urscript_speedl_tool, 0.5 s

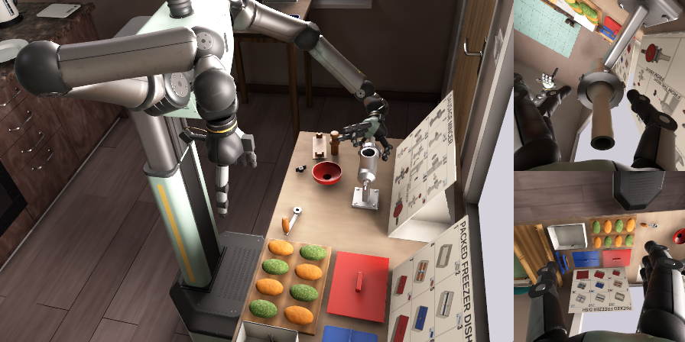R -126 680 713, 0 100 0, 25 0 97, 126, tips 0 -75 145, 23 74 147, 0 74 147, -23 74 147. L 253 1007 1161, -28 -1 -96, 86 43 -25, 86, tips 0 52 145, 23 -103 129, 0 -51 146, -23 -102 129. Base. Camera 1154, -8 67 74, 99 11 0

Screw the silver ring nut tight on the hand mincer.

speedl(in_tool([0.000, 0.000, 0.000, 0.00, 0.00, 0.00]), a=5) # right
rq_move(0) # right
set_thumb([0.000, 0.000, 0.000]) # right
set_index([0.000, 0.000, 0.000]) # right
set_middle([0.000, 0.000, 0.000]) # right
set_ring([0.000, 0.000, 0.000]) # right
speedl(in_tool([-0.003, 0.001, 0.001, -0.01, 0.01, -2.20]), a=5) # left
rq_move(84) # left
set_thumb([0.000, 0.000, 0.000]) # left
set_index([0.000, 0.000, 0.000]) # left
set_middle([0.000, 0.000, 0.000]) # left
set_ring([0.000, 0.000, 0.000]) # left
set_base([0.000, 0.000, 0.000])
